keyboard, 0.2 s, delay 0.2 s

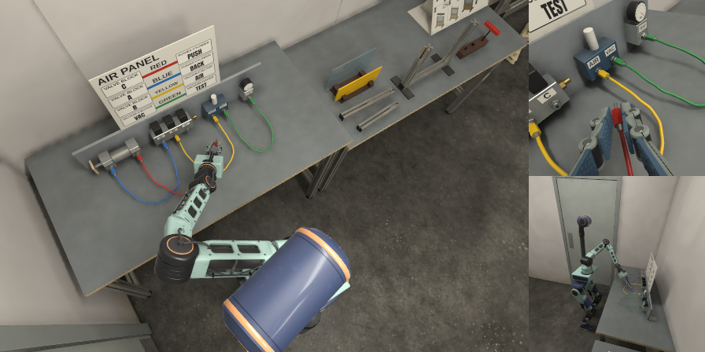R -138 1273 629, 5 58 81, 100 -1 -6, 14. Base. Camera 1376, 4 93 37, 100 -4 0

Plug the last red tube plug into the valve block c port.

> a20 f2 w7 q8 x14
